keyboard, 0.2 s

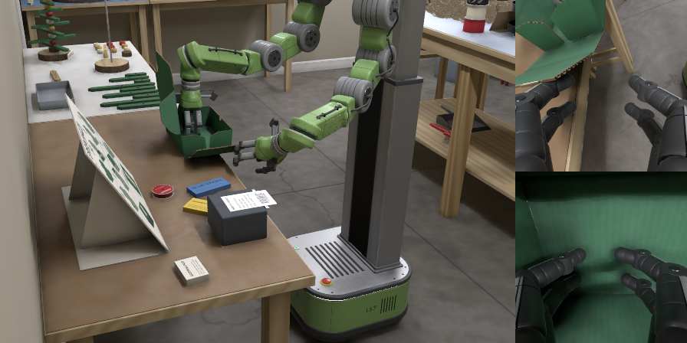R -221 718 1826, -8 100 -3, 36 0 -93, 30, tips 18 -24 143, 18 23 143, -18 32 146, -18 -33 146. L -22 714 1593, -56 58 59, 82 45 35, 61, tips 19 38 147, 18 -38 147, -18 -39 147, -18 38 147. Base. Camera 1574, 0 42 91, 100 -1 0

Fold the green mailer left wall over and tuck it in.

R> z26 thumb 1 -1 0 index 0 1 0 middle 0 1 0 L> a18 r27 w1 k10 e11 j9
